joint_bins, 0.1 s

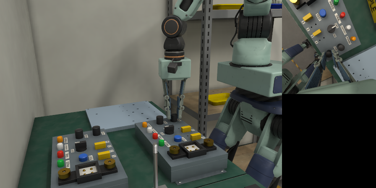R joints -50 35 -51 135 54 33 61, 367 29 64, 0 0 -100, 96 -26 0, 23. Torso joints 381. Base. Camera 713 704 348, -31 -91 -28, -94 33 -3

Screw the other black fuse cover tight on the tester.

122 133 121 128 135 133 163 0 128 128 128 128
